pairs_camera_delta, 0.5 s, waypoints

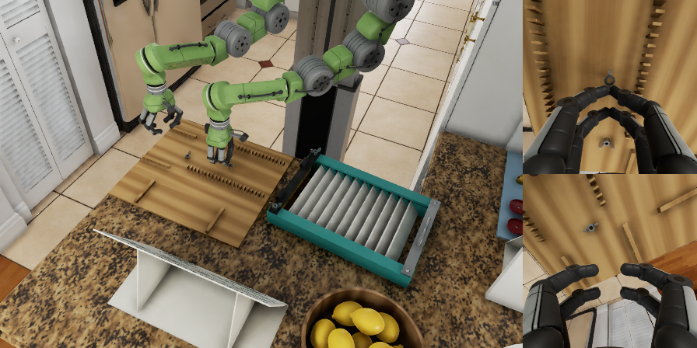R -318 -149 1434, -3 70 72, -78 43 -46, 27, tips 18 -21 130, 18 22 131, -18 22 131, -18 -21 131. L -130 -45 1430, -4 69 72, -35 66 -66, 0, tips 18 6 146, 18 -8 146, -18 -6 145, -18 5 145. Base. Camera 1053, 3 -69 -72

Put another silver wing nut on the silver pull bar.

R: position x=+0 y=+0 z=+0 rotation rx=+0.0 ry=-0.1 rz=+0.1 grip=-1 thumb thumb_x=+0 thumb_y=+0 thumb_z=+0 index index_x=+0 index_y=+0 index_z=+0 middle middle_x=+0 middle_y=+0 middle_z=+0 ring ring_x=+0 ring_y=+0 ring_z=+0 | L: position x=+6 y=-38 z=-42 rotation rx=+0.1 ry=-0.4 rz=-0.7 thumb thumb_x=+0 thumb_y=-14 thumb_z=-7 index index_x=+0 index_y=+19 index_z=-10 middle middle_x=+0 middle_y=+17 middle_z=-9 ring ring_x=+0 ring_y=-16 ring_z=-9 | base forward=+0 left=+0 turn_left=+0.0
